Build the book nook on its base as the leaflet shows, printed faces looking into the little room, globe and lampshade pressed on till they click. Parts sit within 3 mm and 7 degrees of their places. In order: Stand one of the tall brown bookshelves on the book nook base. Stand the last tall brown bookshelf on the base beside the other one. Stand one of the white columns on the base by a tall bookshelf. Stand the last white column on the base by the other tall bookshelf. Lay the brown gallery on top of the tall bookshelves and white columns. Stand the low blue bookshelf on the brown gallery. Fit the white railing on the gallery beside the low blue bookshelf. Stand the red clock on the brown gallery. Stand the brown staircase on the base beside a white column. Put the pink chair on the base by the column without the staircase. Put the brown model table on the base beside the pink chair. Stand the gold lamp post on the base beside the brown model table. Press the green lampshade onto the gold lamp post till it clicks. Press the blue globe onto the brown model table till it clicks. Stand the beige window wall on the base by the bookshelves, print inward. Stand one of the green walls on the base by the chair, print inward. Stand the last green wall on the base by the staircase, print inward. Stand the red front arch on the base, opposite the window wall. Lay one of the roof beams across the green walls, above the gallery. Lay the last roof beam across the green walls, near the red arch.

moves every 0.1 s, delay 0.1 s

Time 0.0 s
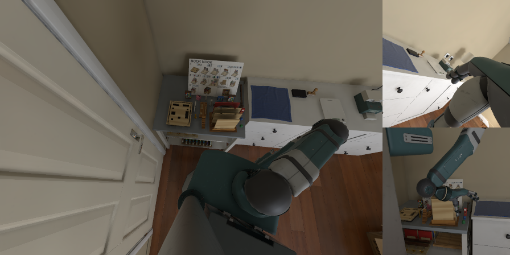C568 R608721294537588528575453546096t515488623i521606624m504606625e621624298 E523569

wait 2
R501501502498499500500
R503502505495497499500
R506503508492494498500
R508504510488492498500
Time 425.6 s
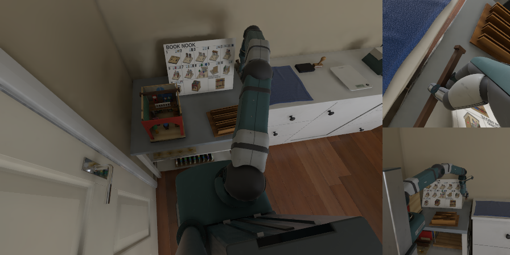C560 R577657449502580560498561420000t541550618i520551623m505540564e554586354 E490561

R498448495
R497448495500499500500
R496449493500498500500
R496449491
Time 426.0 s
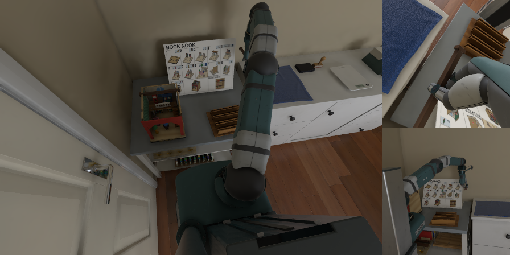C560 R576634447501579561498561421000t541550617i520551623m505540564e553578351 E490561

R495450488500498500500
R493451484499497500500
R490455478500497500500
R487460473500496500500
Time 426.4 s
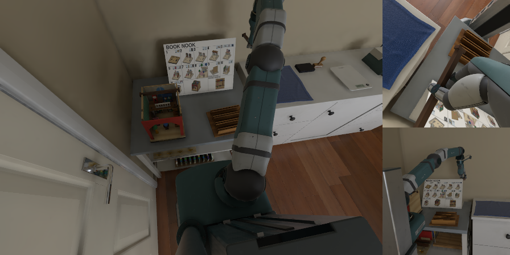C560 R573612441499580560501560420000t541550617i520551623m505540564e552570347 E490561

R483473463500494500500
R481487457500493500500
R479494452500492500500
R478498451500492500500
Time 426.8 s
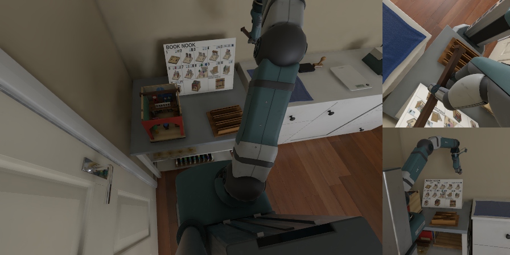C560 R566599426495579561508562422000t541550617i520551623m505540564e547548329 E490561

R478501452500492500500
R478501453500491500500
R477500453499490500500
R475500454499490500500
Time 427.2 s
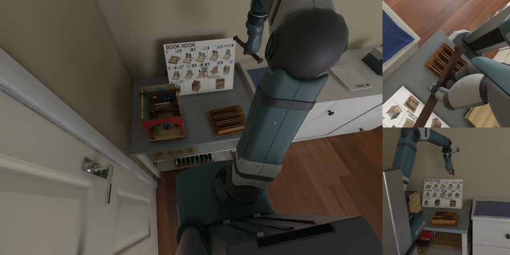C560 R556599405487578562518563424000t541550617i520551623m505540564e542533306 E490561

R472501456500489500500
R469500459500487500500
R466500462499485500500
R464500465499484500500
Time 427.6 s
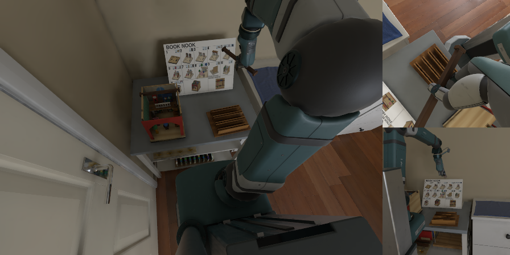C560 R544599386477577560531564429000t541550617i520551623m505540564e538528286 E490561

R462500470500483500500
R460500473500482500500
R459500478500481500500
R459500482500481500500
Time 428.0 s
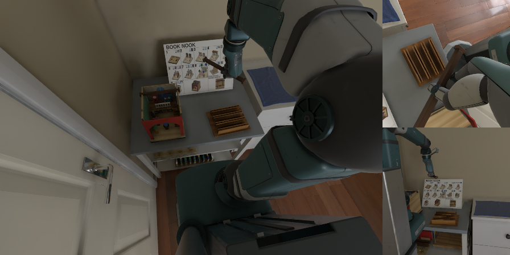C560 R527599371463577553548564440000t541550617i520551623m505540564e538527272 E490561

R458499485500481500500
R457500488500481500500
R456500490500481500500
R456499490500482500500
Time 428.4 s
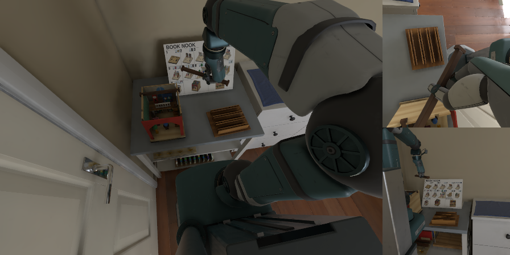C560 R508599364450577541563564456000t541550617i520551623m505540564e539527268 E490561

R455499490501482500500
R455501491501481500500
R453504491501481500500
R453509491501482500500
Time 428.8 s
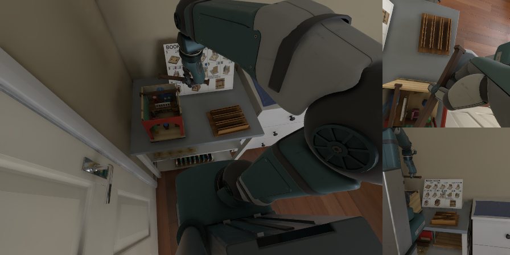C560 R489600359441576526573564476000t541550617i520551623m505540564e539527271 E490561

R457521491501484500500
R463533492501486500500
R473542495501490500500
R482545497501494500500
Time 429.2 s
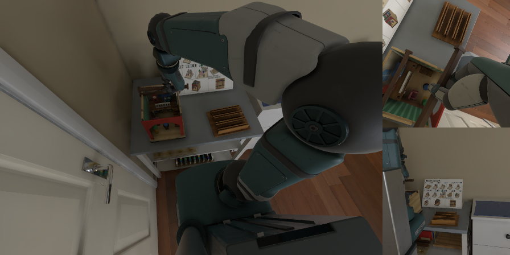C560 R471609354436576512576564495000t541550617i520551623m505540564e535527278 E490561

R490541498500497500500
R495534499500498500500
R498526500
R499519500
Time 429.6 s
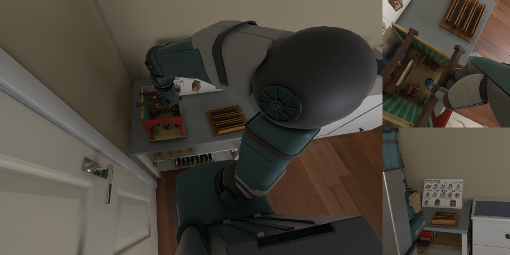C560 R466626353436576508577564500000t541550617i520551623m505540564e529528284 E490561

R500510500
R500503501
hold
hold
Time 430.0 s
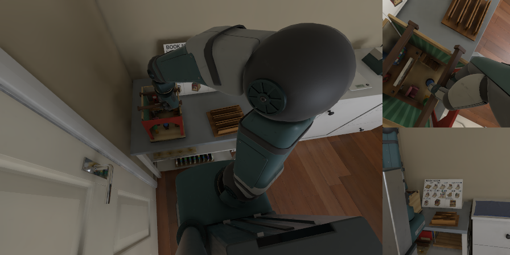C560 R466631353436576508576565500000t541550617i520551623m505540564e527529286 E490561

R500503500500501500500
R500505500
R500503500499501500500
hold
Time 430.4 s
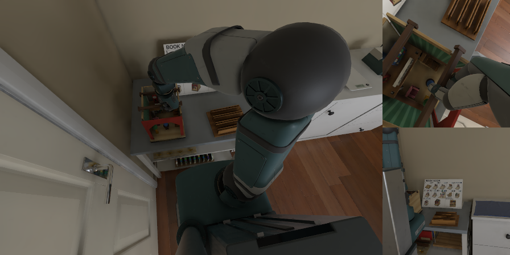C560 R466633353436576508576564499000t541550617i520551623m505540564e527529287 E490561

R500500500500500500500
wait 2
R501501500t495504499i500498499
R501502500
R500502500
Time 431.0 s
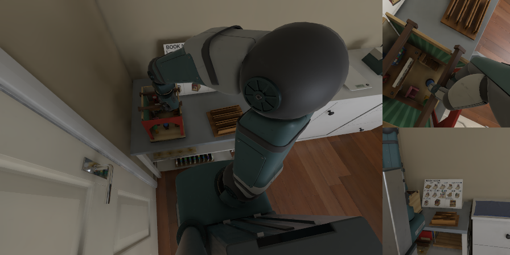C560 R466633353436576508577564499000t541550617i520551623m505540564e526529287 E490561

R500501500i500497499
hold
hold
hold
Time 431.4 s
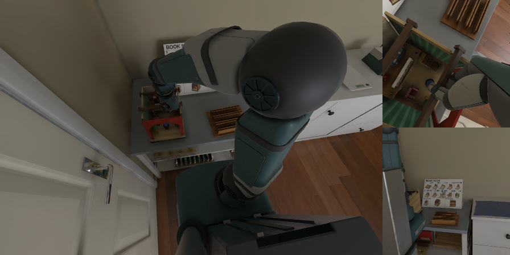C560 R466634353436576508577564499000t542550617i520552623m505540564e526529288 E490561

hold
hold
hold
Rt497502500i500498499
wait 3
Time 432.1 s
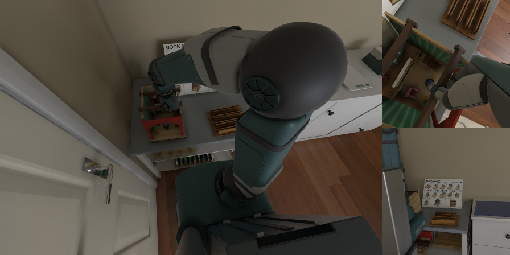C560 R466634353436576508577564499000t542550617i520551623m505540564e526529288 E490561

hold
R500501500
R500502500
R500503500
R500503500
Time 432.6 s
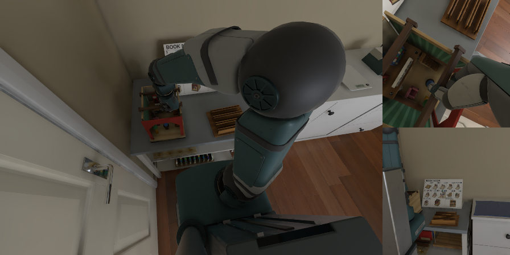C560 R466634353436576508577564499000t542550618i520551623m505540564e526529288 E490561

R500503500
R500503500
hold
hold
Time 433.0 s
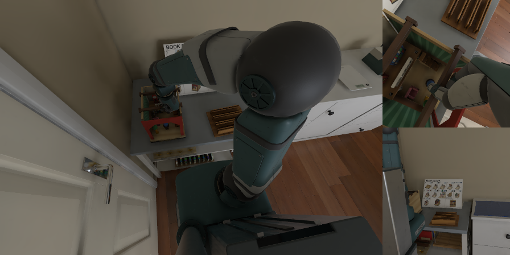C560 R466635353436576508577564499000t542550618i520551623m505540564e525529288 E490561

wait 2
R500501500
R500502501
R500502501
R500502501
R500503501
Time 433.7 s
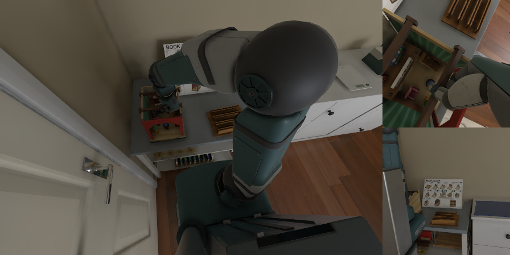C560 R466636353436576508577564499000t542550618i519551623m505540564e525529289 E490561

hold
R500502500
R500502500
hold
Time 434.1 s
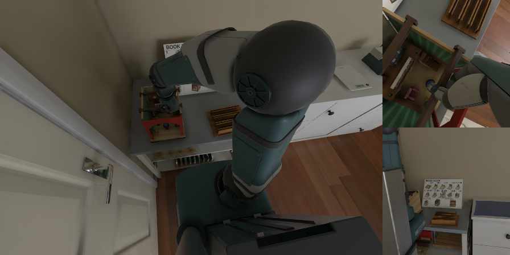C560 R466637353436576508577564499000t542549618i519550622m505540564e525529289 E490561

hold
R499502501
hold
R499502501
hold
R499502501
hold
R499502501
hold
hold
R500501500
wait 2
R499501499
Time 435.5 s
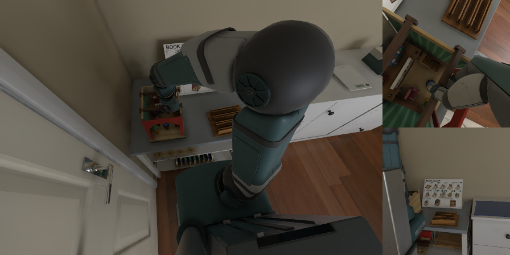C560 R466637353436576508577564499000t542549618i519549622m505540564e525529289 E490561

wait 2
R500501500t505491502
Rt511484503
Rt511478503
Rt510490500
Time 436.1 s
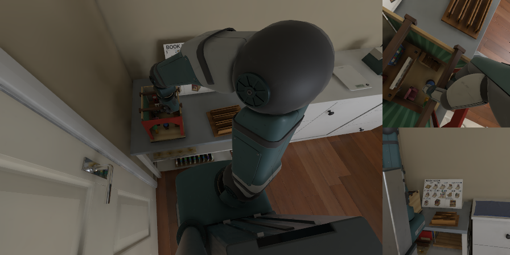C560 R466637353436576508577564499000t549539620i520549622m505540564e525529289 E490561

Rt509504496
Rt509511494
Rt509511493
Rt508507494
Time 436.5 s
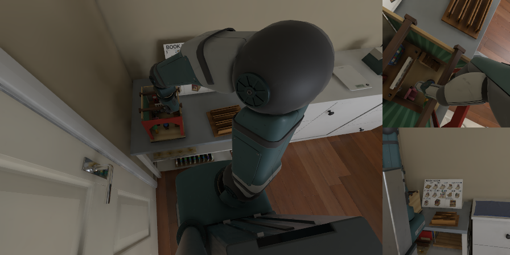C560 R466637353436576508577564499000t561539616i520549622m505540564e525529289 E490561

Rt505503496
hold
hold
R500499498
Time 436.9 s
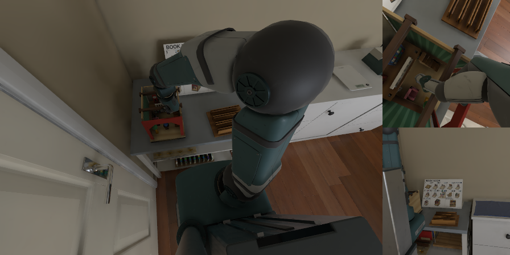C560 R466637353436576508577564499000t568543611i520549622m505540564e525529289 E490561

R501497496500499500500
R501494497t499501500
R500492499t497500502
R500491500t495499503
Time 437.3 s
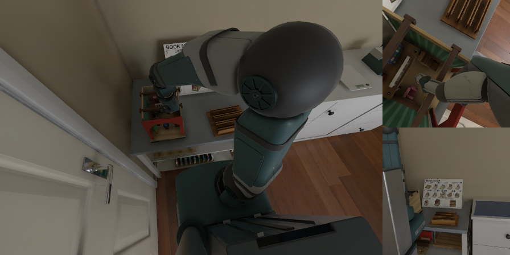C560 R466635352436576508577564499000t567543611i520549622m505540564e526529288 E490561

R500491500t495498504
hold
Rt498499502
Rt499499501
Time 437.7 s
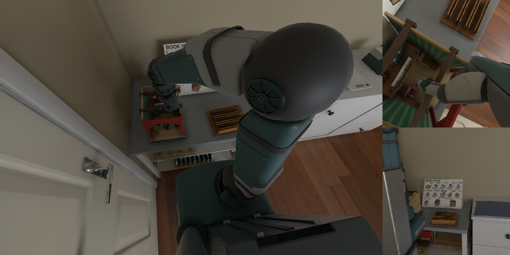C560 R466633352436576508577564499000t562541615i520549622m505540564e527529287 E490561

hold
R501499498
R501496492499500499500
R502494485498500499500
R502495479498499498500
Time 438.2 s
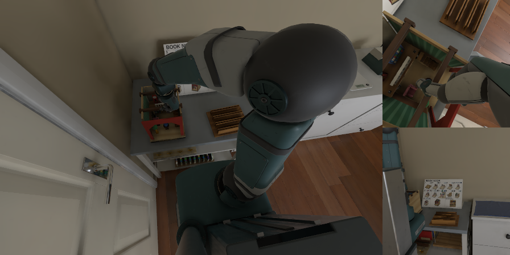C560 R466632351436577507577564499000t561541616i520549622m505540564e527528286 E490561

R502498476497499498500
R503500475497499497500
R503503477497499498500
R502511485498499498500
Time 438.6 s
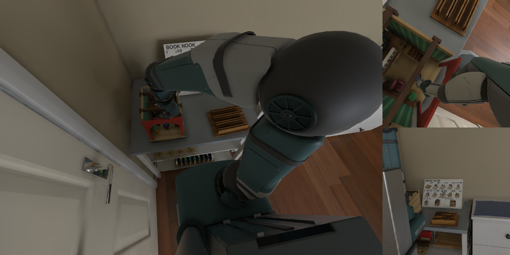C560 R468631341439579504579562497000t561541616i520549622m505540564e531528281 E490561

R500518495
R499518500
R500512501
R501506501
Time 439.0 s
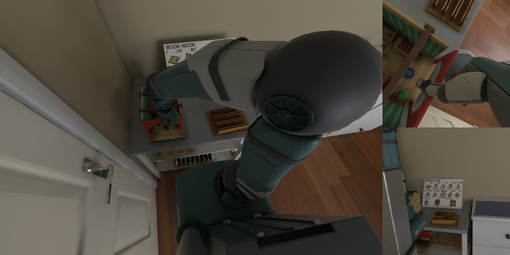C560 R468637337440580502580560497000t561541616i520549622m505540564e529528282 E490561

hold
hold
hold
Rt483499506
hold
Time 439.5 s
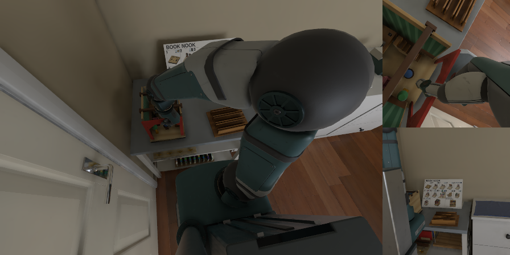C560 R468639337440580502580560497000t561541616i520549622m505540564e528528283 E490561

Rt485499504
hold
Rt498500500
Rt500499501
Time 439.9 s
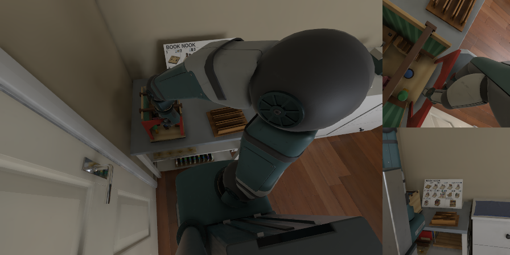C560 R468639337440580502580560497000t544540621i520549622m505540564e528528283 E490561

hold
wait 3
R500500501
R499500502500501500500
R499500502
